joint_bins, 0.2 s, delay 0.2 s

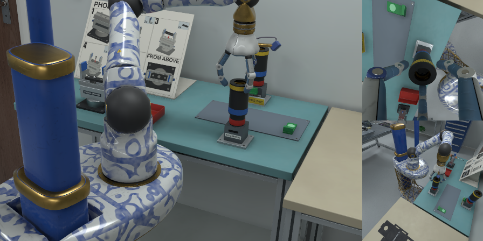R joints 124 -59 74 108 56 94 117, 442 -42 1038, 0 0 -100, -100 -8 0, 66, tips 0 -41 147, 36 20 147, -35 20 146. Torso joints 506. Base. Camera -692 -869 1619, 65 61 -45, 69 -73 2

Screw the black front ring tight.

123 146 139 128 114 114 49 120 128 128 128 128 128 128 128 128 128 128 128 128 128
